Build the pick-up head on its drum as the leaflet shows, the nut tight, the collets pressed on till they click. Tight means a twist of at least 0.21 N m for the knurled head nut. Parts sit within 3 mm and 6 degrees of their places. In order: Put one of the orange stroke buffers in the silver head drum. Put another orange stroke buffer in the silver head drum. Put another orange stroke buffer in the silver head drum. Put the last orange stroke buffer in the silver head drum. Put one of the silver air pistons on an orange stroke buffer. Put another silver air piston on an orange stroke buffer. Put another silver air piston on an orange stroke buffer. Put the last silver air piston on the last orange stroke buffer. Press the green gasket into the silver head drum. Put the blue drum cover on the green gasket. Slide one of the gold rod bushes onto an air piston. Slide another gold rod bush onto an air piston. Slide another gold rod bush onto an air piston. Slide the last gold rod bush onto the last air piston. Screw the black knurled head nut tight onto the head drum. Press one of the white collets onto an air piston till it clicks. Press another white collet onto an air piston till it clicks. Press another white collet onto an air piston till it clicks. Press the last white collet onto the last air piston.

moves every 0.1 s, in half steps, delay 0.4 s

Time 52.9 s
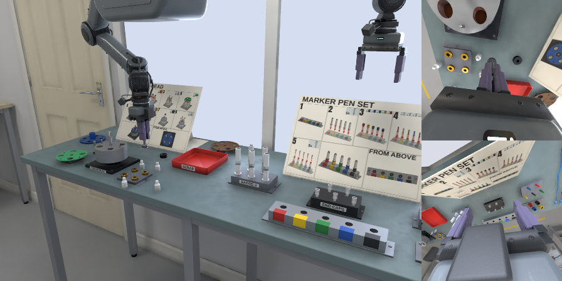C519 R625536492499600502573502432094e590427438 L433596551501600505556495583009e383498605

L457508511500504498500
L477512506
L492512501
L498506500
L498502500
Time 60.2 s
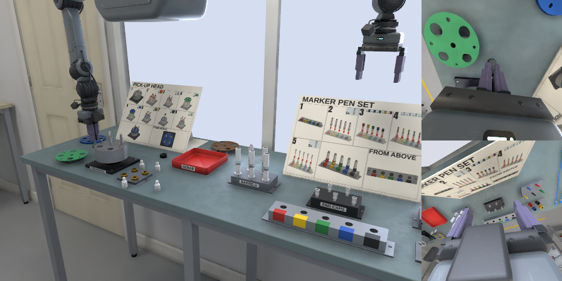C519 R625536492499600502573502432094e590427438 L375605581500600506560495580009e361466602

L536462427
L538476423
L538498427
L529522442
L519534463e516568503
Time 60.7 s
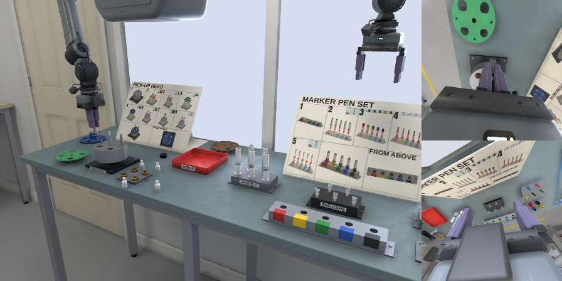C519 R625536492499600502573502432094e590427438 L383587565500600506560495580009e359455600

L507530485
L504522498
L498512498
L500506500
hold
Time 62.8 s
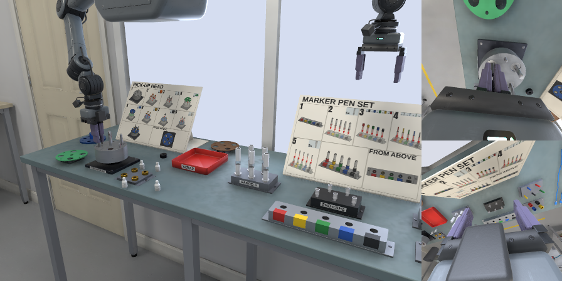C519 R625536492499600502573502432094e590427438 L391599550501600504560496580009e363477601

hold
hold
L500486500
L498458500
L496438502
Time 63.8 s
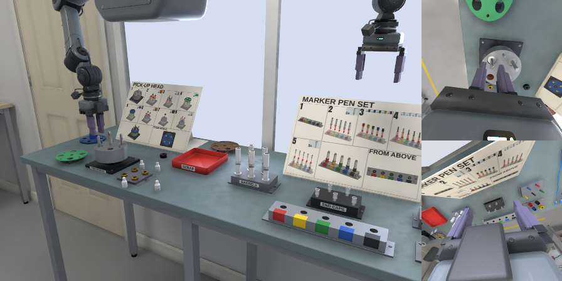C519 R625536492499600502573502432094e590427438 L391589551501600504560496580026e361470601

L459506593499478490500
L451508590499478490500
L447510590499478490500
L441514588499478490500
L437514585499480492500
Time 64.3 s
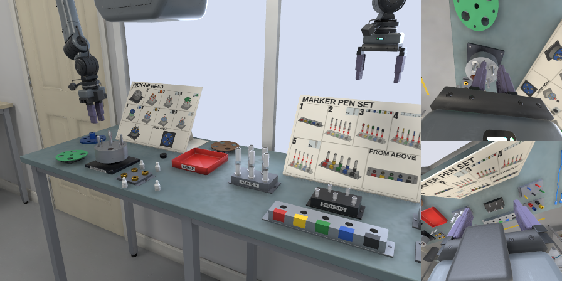C519 R625536492499600502573502432094e590427438 L386583569507600505546492588026e357449599

L437512585499480492500e494502494
L437510585499478492500
L439512584499478492500
L443514586501480490500
L451516590501478490500
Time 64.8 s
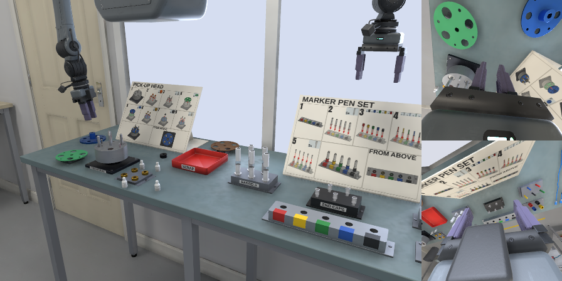C519 R625536492499600502573502432094e590427438 L370586593515599506527490596026e357443597

L457516593499476492500
L466520598499476490500
L480522601501476490500
L498524602501476490500
L518526602501476490500
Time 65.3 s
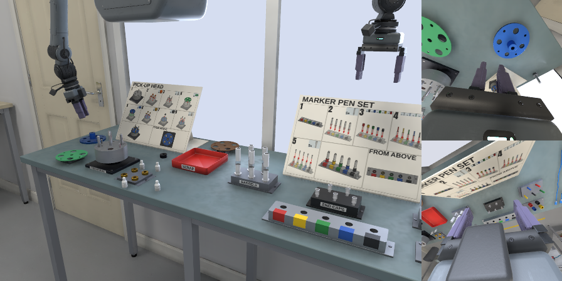C519 R625536492499600502573502432094e590427438 L354590617522597509505490599026e357449598

L539528597499476490500
L555524589499476492500
L570518580501480492500
L579514572500482494500
L583514567500484494500
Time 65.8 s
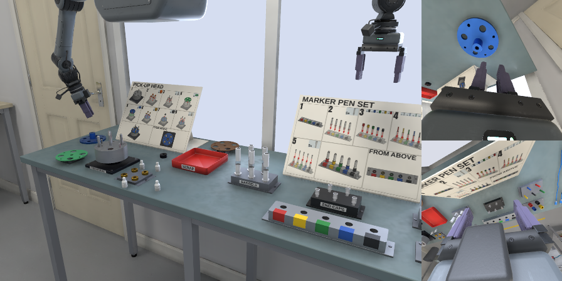C519 R625536492499600502573502432094e590427438 L353597644530595514481492598026e362466603

L584514561500486494500
L582514551500486496500e536522521
L577514542500488496500
L568512533500492496500
L549514520500494498500
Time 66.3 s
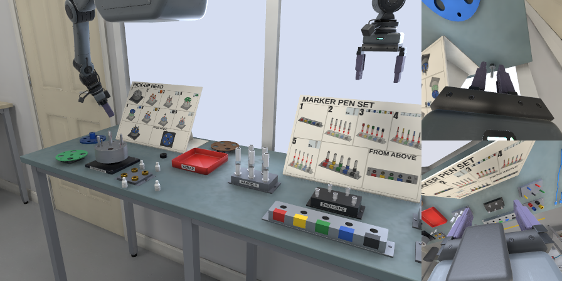C519 R625536492499600502573502432094e590427438 L373602665534592518464495593026e370477607

L531512512500496498500
L516508505
L506504500500498500500
L500500500
hold
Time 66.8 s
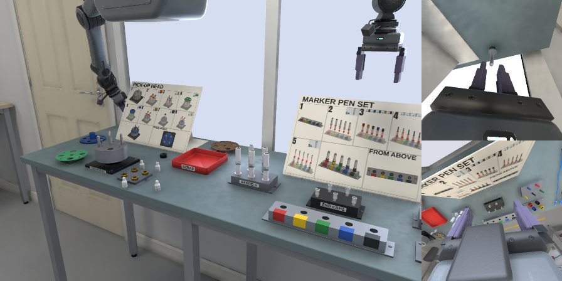C519 R625536492499600502573502432094e590427438 L391605674535591521456496590026e379483611

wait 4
L498500500
hold
hold
hold
L502506498
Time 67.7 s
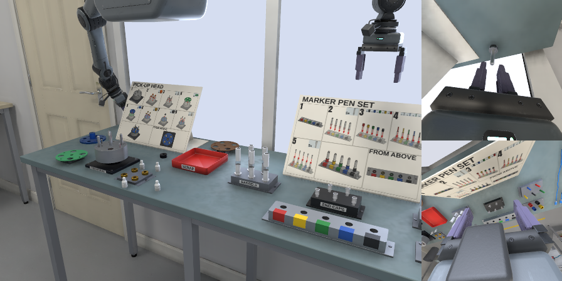C519 R625536492499600502573502432094e590427438 L392606674535591522455496589026e380484611

L502514498
L502526500
L502532502
L502528500
L498520500
hold
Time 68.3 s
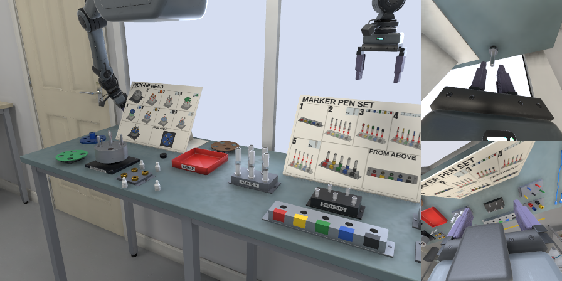C519 R625536492499600502573502432094e590427438 L392608674535591522455496589026e380486611

hold
L500500500
L500500500
L500500500500502500474
hold
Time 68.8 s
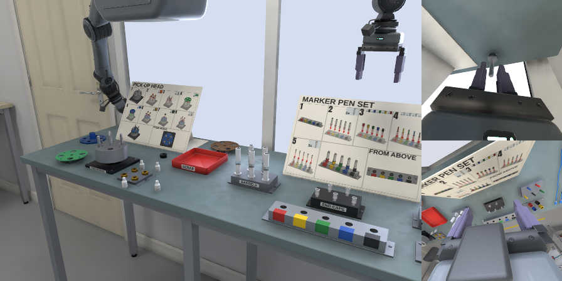C519 R625536492499600502573502432094e590427438 L392614674535591522455497589026e385494609

L500500500500500500500
hold
hold
hold
L498498498
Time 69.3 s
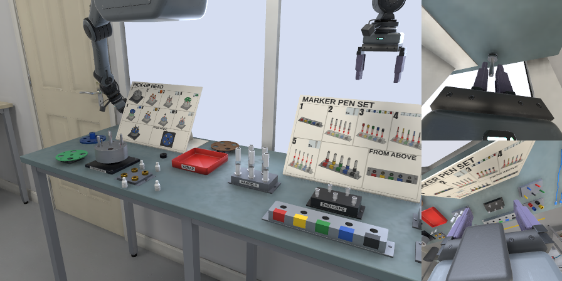C519 R625536492499600502573502432094e590427438 L392614674536591521455496589013e385495609

L489486489500504500500
L474472478500508500500
L451466458500514500500
L435466437500520500500
L430468422500524500500
L434470419498528498500
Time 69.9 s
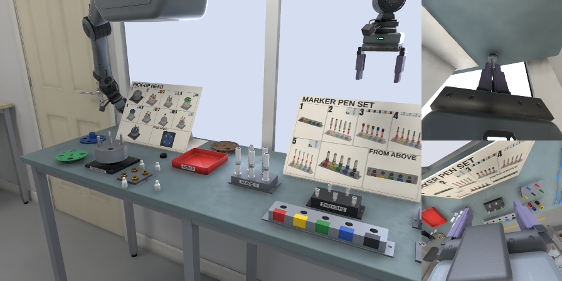C519 R625536492499600502573502432094e590427438 L391613673536591521456496590009e383492609

L443470413498530498500
L451470406500530500500
L462468401500532500500
L474466398498534500500
L492464397498536500500
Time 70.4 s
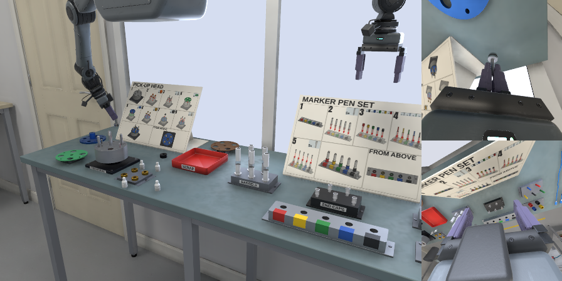C519 R625536492499600502573502432094e590427438 L375604656539591514474496597009e370478606

L508462396500536500500
Re500500502 L520462397500536498500e476438476
L528464400498536498500
L540468403498536500500
L546472403498536500500
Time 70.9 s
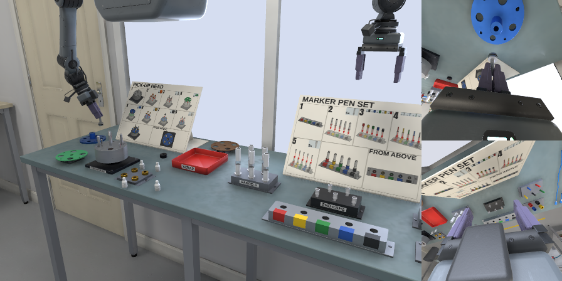C519 R625536492499600502573502432094e590427438 L366595629541591501505496600009e361462602

L551472406498534500500
L553472410498532500500
L553474410500532500500
L553476410500534500500
L551478410498534500500e498492496
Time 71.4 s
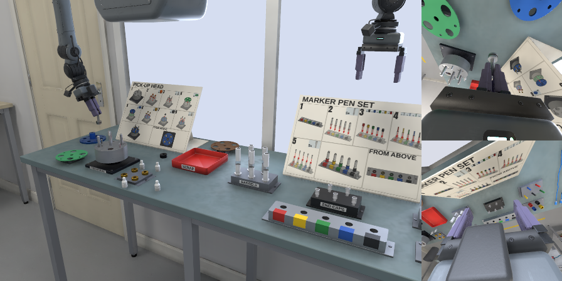C519 R625536492499600502573502432094e590427438 L375585602539591488538496592009e356447597

L551480412498532498500e498500498
L547484407500532498500e502510504
L544488401500532500500
L542490399498534500500
L536496402498534500500
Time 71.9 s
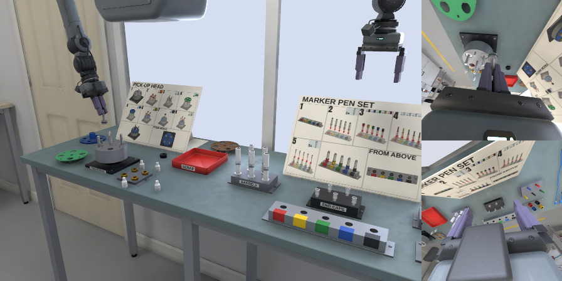C519 R625536492499600502573502432094e590427438 L390578577533591476565497576009e356440595

L520512421500528500500
L508532446500522500500
L502556472500512500500
L503570492
L500558498
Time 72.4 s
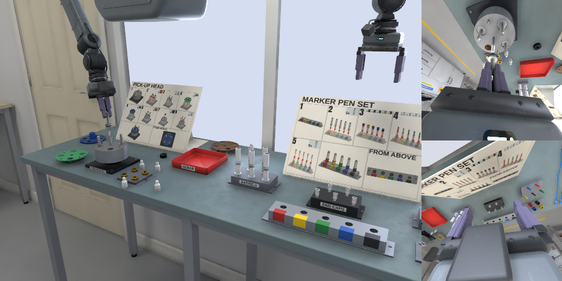C519 R625536492499600502573502432094e590427439 L403575551524591466586496552009e357448599

L500538500
L498520500
L500508502
L500502502
hold
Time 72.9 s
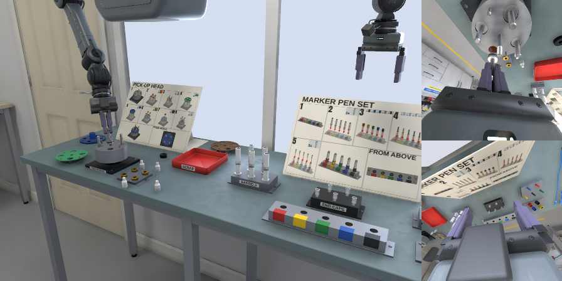C519 R625536492499600502573502432094e590427439 L404589543521591464590496543009e362465603

hold
L500510498
L500520498
L500522498
L500522502
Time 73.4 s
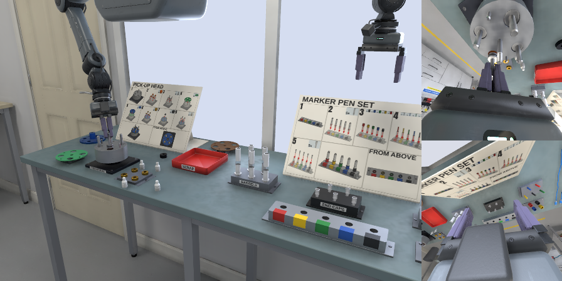C519 R625536492499600502573502432094e590427439 L404592543521591464590496543009e363468603

L500514500
hold
hold
L498500500500502500514
L498500500500502500507
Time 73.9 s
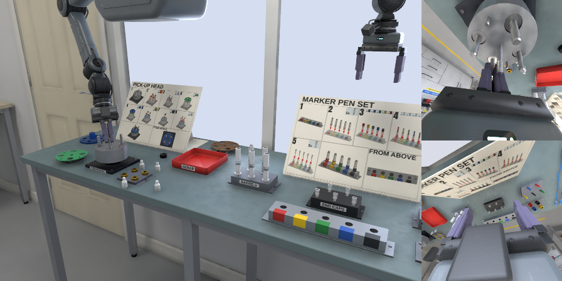C519 R625536492499600502573502432094e590427439 L404598543521591464590496543009e364472603

L500500500500500500500
hold
hold
hold
L500496500
L500474500502498500500
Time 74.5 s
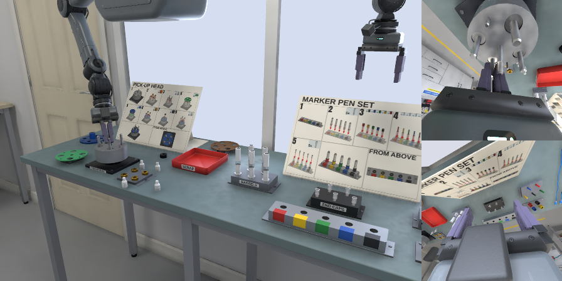C519 R625536492499600502573502432094e590427439 L404598543521591464591496542016e364473603

L500450502506494500500
L497440510514484499500
L496442520522476498500
L494444532524472498500
L491450543526472498500
L486458551526472496500
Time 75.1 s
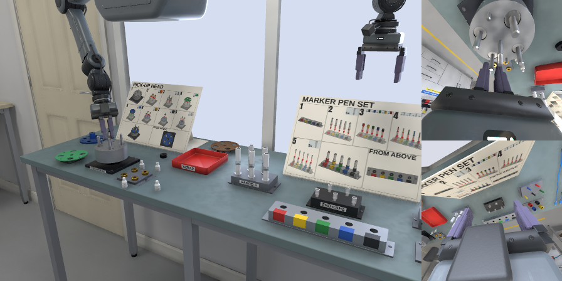C519 R625536492499600502573502432094e590427439 L404592543521592466590495544016e362468603

L482464555526472496500
L481470561526472498500
L481476565526472498500
L479482567526474498500e495496492
L479484565526474498500e496504496
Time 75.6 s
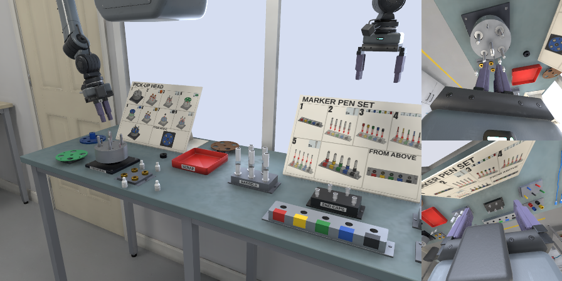C519 R625536492499600502573502432094e590427439 L401577552528596494576482562016e358452600

L479488565526474498500e502520504
L479492559524476498500
L484494545518482497500
L488498529512488499500
hold
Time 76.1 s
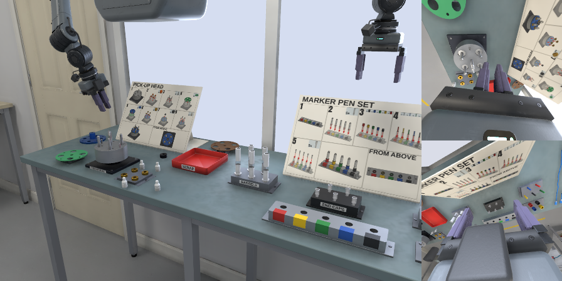C519 R625536492499600502573502432094e590427438 L395570569527593524558464573016e357448598

L500500502502498500500
hold
L500500500
R500502500e498506496 L500502500e500500500
R500510500e498516496 L500510500e500510500
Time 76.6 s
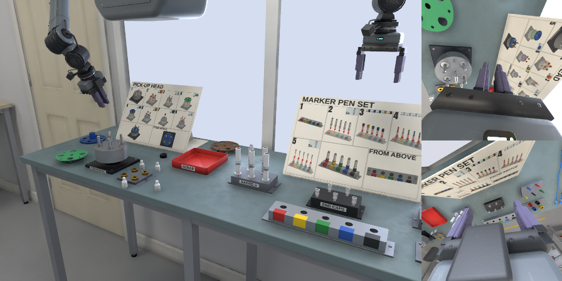C519 R625536492499600502573502432094e590426439 L391569580523588541547453575016e357451599

R500526500e500528498 L500526500e500526500
R500538500e502536502 L500538500e500538500
R500544500e502538502 L502542500e500544500
R500536500e500536500 L500538500e500538500
R500522500e496530498 L500524500e500522498
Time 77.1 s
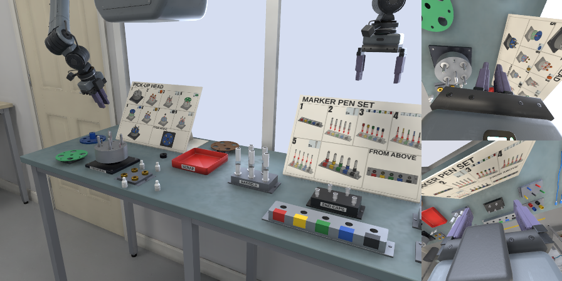C519 R625537492499600502573502432094e590428438 L391570579523588541546453575016e357453599

hold
L500500500
hold
hold
R500502500
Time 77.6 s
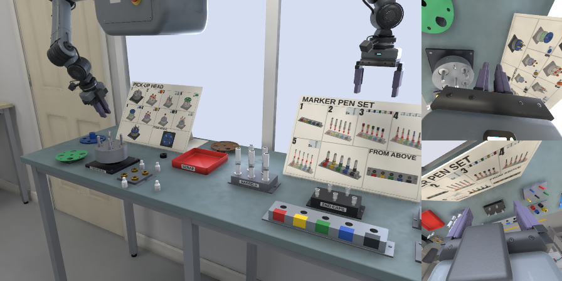C519 R625546492499600502573502432094e590437438 L391580580523588542546453575016e357463599

B497500501
B488500503
B475499505
B461498507
B451498509
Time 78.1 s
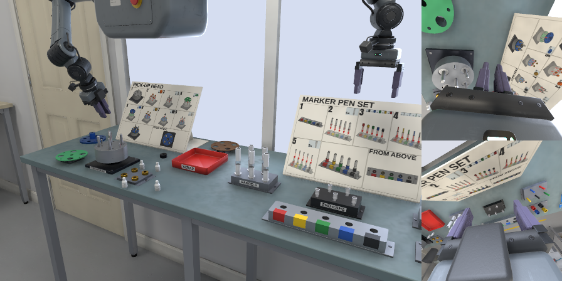C519 R625546492499600502573502432094e590438438 L391580580523588542546453575016e357462599

B444498511
B440497512
B440497512
B444498511
B451498510
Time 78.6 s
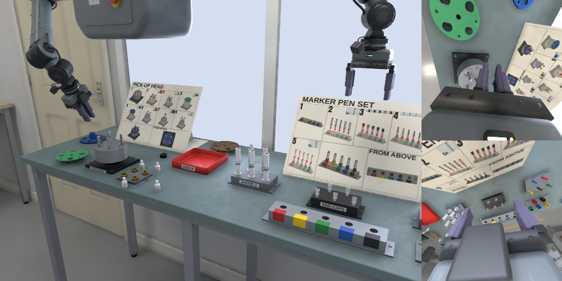C519 R613546482499600502575502433094e581438429 L377580563522588542544453576016e345462584

B460498508
B472499505
B486500503
hold
hold
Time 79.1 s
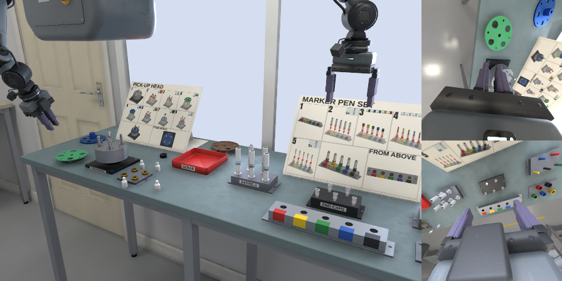C519 R593547465499600502577502437094e563438410 L354580536520588543541453578016e321463555

hold
hold
hold
L500504502502500500500
L495520512508498497500
